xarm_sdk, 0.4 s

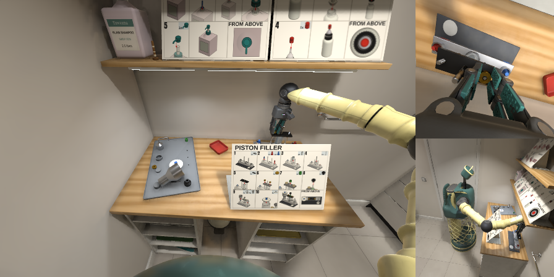R 851 -390 171, 0 0 -100, 0 100 0, 23. Base. Camera 137 1 641, 79 2 -61, 3 -100 0
arm.set_servo_cartesian([851.0, -390.3, 171.4, 179.8, 0.2, 179.8])
arm.set_gripper_position(173)
base.move(0.0, 0.0, 0.0)

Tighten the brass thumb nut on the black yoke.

arm.set_servo_cartesian([851.3, -390.0, 171.8, 179.8, 0.2, 175.2])
arm.set_gripper_position(104)
